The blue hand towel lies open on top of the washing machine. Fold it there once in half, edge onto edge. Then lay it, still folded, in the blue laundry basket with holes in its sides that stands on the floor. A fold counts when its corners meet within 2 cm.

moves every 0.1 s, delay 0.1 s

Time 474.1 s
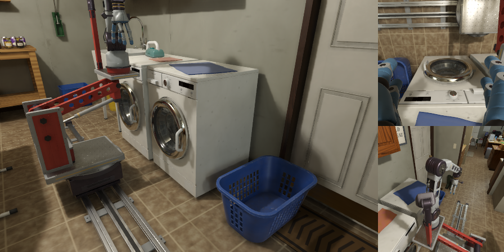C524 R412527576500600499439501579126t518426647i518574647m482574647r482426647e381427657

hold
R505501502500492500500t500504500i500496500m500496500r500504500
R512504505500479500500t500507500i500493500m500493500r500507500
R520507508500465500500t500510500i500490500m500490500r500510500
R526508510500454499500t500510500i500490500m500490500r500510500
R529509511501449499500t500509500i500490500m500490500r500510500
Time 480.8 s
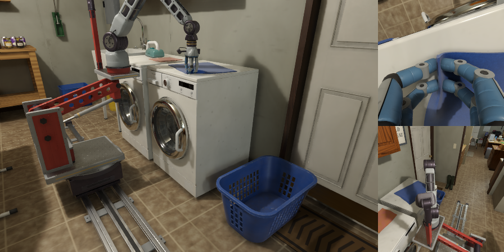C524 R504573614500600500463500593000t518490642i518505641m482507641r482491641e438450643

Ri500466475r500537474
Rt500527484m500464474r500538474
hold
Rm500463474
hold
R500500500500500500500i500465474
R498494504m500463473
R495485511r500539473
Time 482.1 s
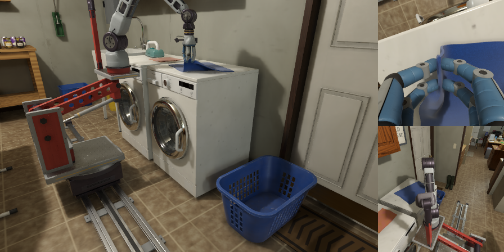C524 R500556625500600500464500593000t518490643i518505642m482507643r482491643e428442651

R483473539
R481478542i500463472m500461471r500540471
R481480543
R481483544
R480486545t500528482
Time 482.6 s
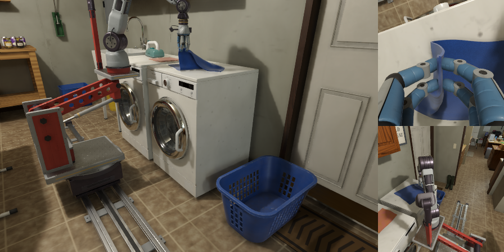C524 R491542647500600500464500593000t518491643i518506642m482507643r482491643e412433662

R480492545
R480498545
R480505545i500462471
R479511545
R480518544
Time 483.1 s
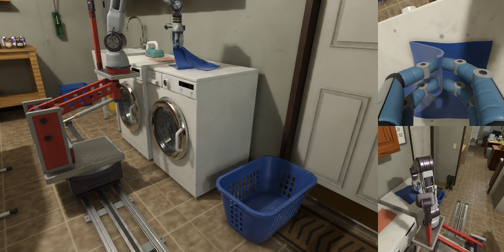C524 R480541671500600500464500593000t518491643i518506642m482507643r482491643e401429670

R482522542
R485521534500500500500
R489518524
R494511514
Rt501528482
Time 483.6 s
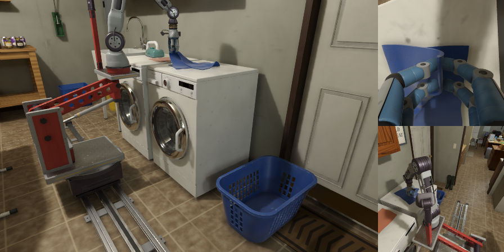C524 R472551689500600500464500593000t518491643i518506643m482507643r482491643e400429674

hold
hold
R500500500
R500501500
R500506501
R499513502
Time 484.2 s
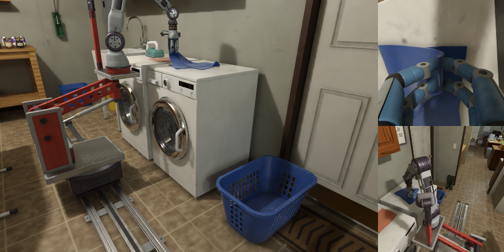C524 R472552690500600500464500593000t518491643i518506643m482507643r482491643e401430675

R497522503
R497528504500499500500
R497527504
R497522504
R498516504
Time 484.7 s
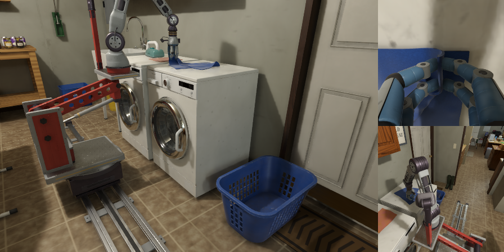C524 R471563692499600500463500593000t518491643i518506643m482507643r482491643e409432677

R499512504
Rt501523486i500468477m500466477r500534477
Rt500507496i500488493m500487493r500514493
Rt500490502i500511502m500509502r500492502
Rt500486503i500516503m500516503r500486503
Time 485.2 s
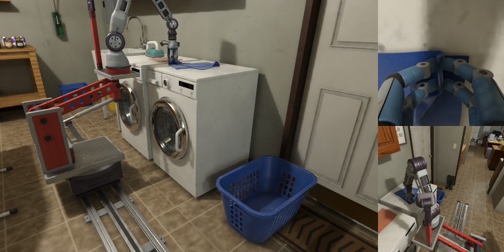C524 R471568693500600500463500593000t518491643i518507643m482508643r482491643e412433679

Rt501485504i500518504m500517504r500484504
Rt500492502i500512503m500512503r500489503
Rt500498500i500504501m500504501r500496501
Rt500501500m500499500r500501500
Rt500501500i500499500
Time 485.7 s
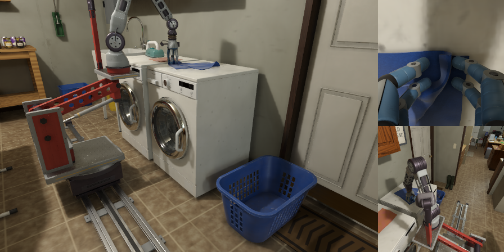C524 R471568693500600500463500593032t518476647i518524647m482524647r482476647e412433679

Ri500499500
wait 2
R500486500t500498500i500502500m500502500r500498500
R501472499500501500500t500497500i500503500m500503500r500497500
R507464495500506500500
R516467489500513500500
R525477481500523500500
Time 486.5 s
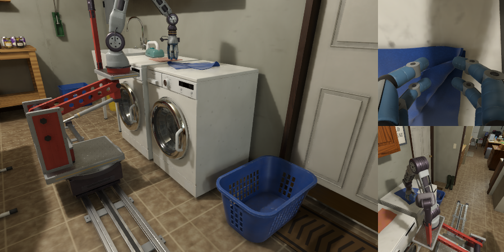C524 R472559692500600500466500594036t518474647i518526647m482525647r482475647e406431677

R532490476500530500500
R536497473499532501500
R537497472499533500500
R536498472499533500500
R536498473500533500500
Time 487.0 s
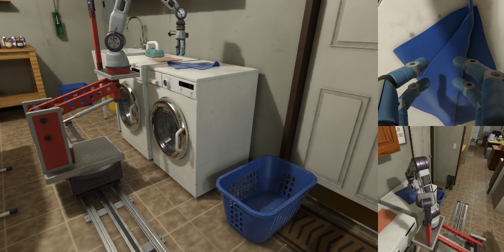C524 R488552679499600501517500599037t518474647i518526647m482526647r482474647e413433673

R537499473499533500500
R536500472499531500500
R536505473499523499500
R535510473500515499500
R535515474500507500500
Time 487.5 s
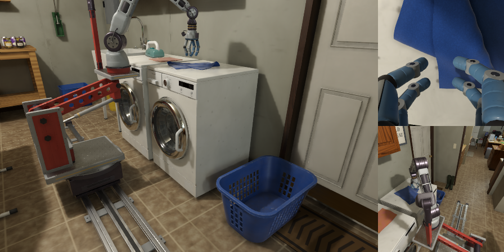C524 R507552664499600501566500575037t518474647i518526647m482526647r482474647e427440668

R533518474
R527516480
R519511485
R510506493
hold
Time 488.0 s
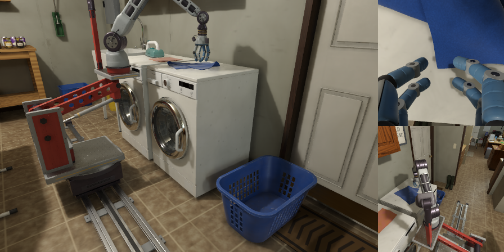C524 R522559653499600501571500570037t518474647i518526647m482526647r482474647e442450662

R500500500
hold
R500501501
R499509504500499500500
R498517507500498500500
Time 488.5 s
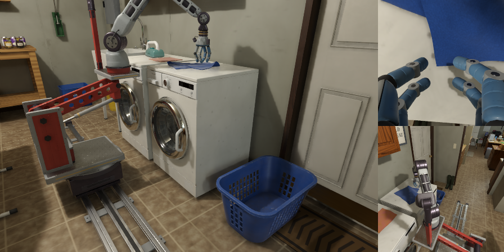C524 R523560652499600501571500571037t518474647i518526647m482526647r482474647e443450662

R497520508500497500500
R497519508500497499500
R498517506
R499514502500499500500
R500510500
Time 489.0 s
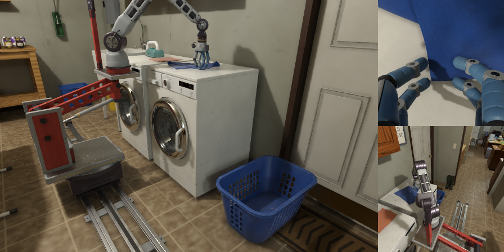C524 R522570656500600500568500573037t518474647i518526647m482526647r482474647e445452663

R500505500t500502500i500498500m500497500r500503500
R501502502r500503499
R502503503t500515495i500480493m500480493r500521492
R503503503t500528488i500462482m500462482r500538481
R503502503t500536480i500452469m500453469r500547469
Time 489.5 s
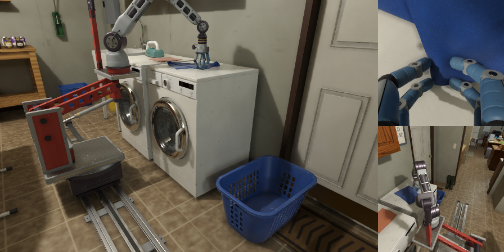C524 R523572657500600501568499574017t518483645i518516644m482515644r482485644e447454663

R503501503t500527484i500465476m500464475r500536475
R503501504t500526485m500464476r500536476
R503503503
R502504503i500466477r500537475
Rt500526484i500465476m500464474
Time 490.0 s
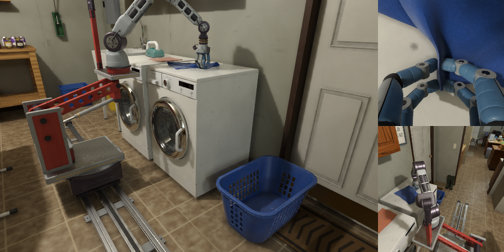C524 R524573658500600500568500574001t518490642i518507640m482507641r482491641e448455664

Rr500538474
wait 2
R501490507500497500500t500527484
R502479514500495500500
R503468522500492500500i500464475m500463473r500538473
R504462527500490500500t500527483
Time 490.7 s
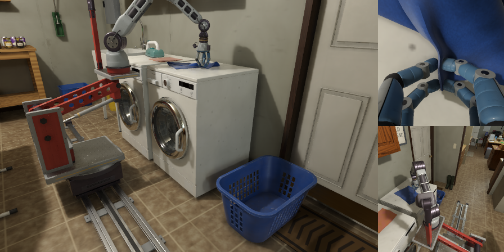C524 R525568661500600500565500576001t518490643i518507641m482508642r482492642e447453666

R504462535500488500500m500462472r500539472
R505468540500486501500t500528482i500464474
R505474544501485501500
R506479546501485500500
R508489549500484500500
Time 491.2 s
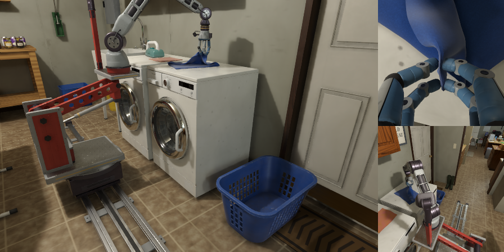C524 R527551680499600500546500589001t519490643i518507642m482508643r482492643e442449674

R510500550500484500500r500539471
R512511549501484500500
R512516545501485500500
R510517537500487500500
R507511527500491500500
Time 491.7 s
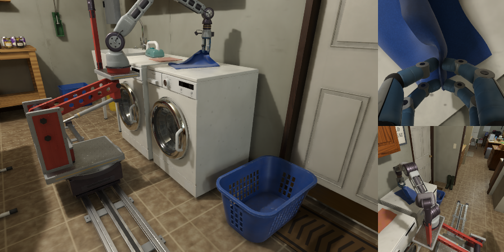C524 R533552705499600500519500598001t519490643i518507642m482508643r482493643e447456686

R504506514501495499500
hold
R500500500
hold
hold
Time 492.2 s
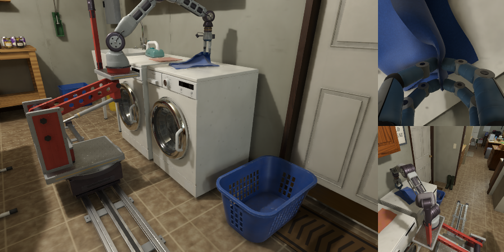C524 R535555713500600500510499599001t519490643i518507642m482508643r482493643e450459690

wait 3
R501502502500496500500
R502505504500491500500
R502508507500487501500
R502509509500484500500
R502510509500483500500
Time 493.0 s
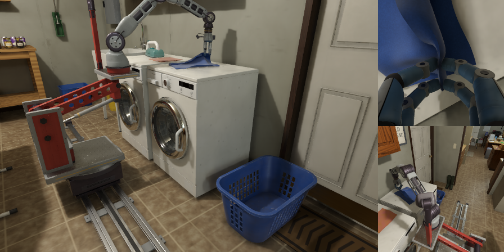C524 R536557715499600500496500600001t519490643i518507642m482508643r482493643e451460691

R502510509500483500500
R503511509500483500500
R503511509500483500500
R503513509500488500500
R502515508500493500500
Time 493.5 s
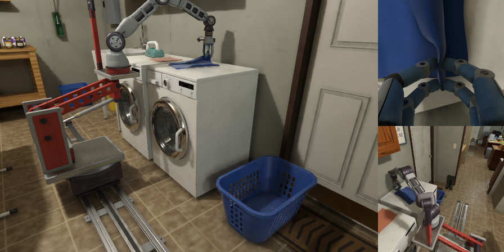C524 R537563719499600500466500594001t519490643i518507642m482508642r482493643e454464694

R501513507
R501510505m500462472
Rt499519490i500474485m500472483r500528483
Rt499502499i500496499m500495498r500505498
Rt499489503i500514505m500513504r500487504
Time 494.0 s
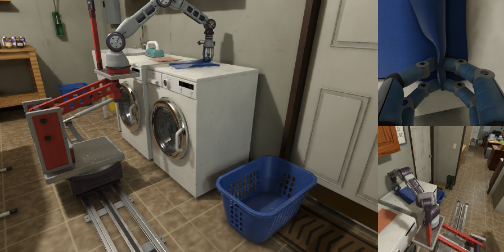C524 R538568722499600500463500593001t519490644i518507642m482508643r482492643e456467696

Rt499487503i500517505m500516504r500484504
Rt499486502i500519504m500517503r500483503
Rt500494501i500509501m500508501r500491501
Rt500499500i500502500m500502500r500498500
Ri500498500
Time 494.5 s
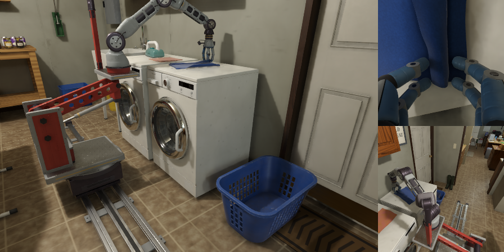C524 R538568722500600500463500593033t518476647i518525647m482524647r482476647e456467696

Rm500498500
Rt500504499i500494498m500494498r500506498
Rt500509497i500488496m500487496r500513496
Rt500511497i500486495m500485495r500515495
Rt500506499i500492498m500492498r500509498
Rt500493502i500509503m500508502r500492502
Rt500491503m500510503r500490503
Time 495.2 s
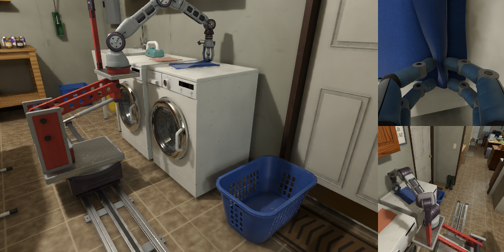C524 R538568722500600500463500593009t518486644i518511643m482516644r482484645e456467696

Rm500510503r500490502
Rm500504501r500496501
R500498500t500498500i500503501
R500488500t500495500i500505500m500502499r500498499
R500475500t500492500i500508500m500506500r500494500
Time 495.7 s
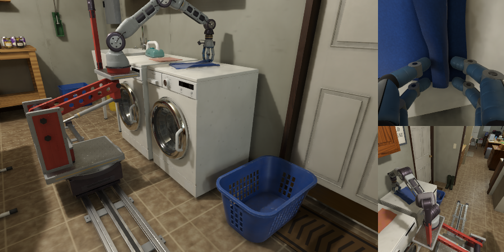C524 R538568722500600500463500593030t518477647i518523646m482525647r482475647e456467696

R496466498500504500500t500490500i500510500m500509500r500491500
R491463496500510500500t500491500i500510500m500509500r500491500
R484470493500518500500
R479481492500526500500
R475489490500530500500
